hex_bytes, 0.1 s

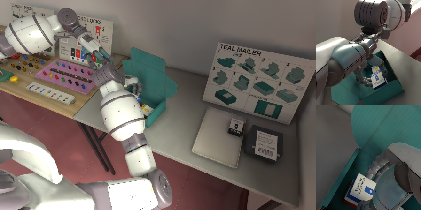R -159 684 674, 1 100 0, 58 -1 81, 50, tips 21 22 153, 30 92 155, 6 93 154. L -289 550 740, 22 96 -16, -78 27 56, 0, tips 84 -118 98, 33 -101 130, 6 -105 137. Base. Camera 1548, -2 74 67, 100 3 0

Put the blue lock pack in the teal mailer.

8027F8849800800800B4F7F57D780D7F6810804800800800800800800800800800FFF800800800800800800800800800800800800
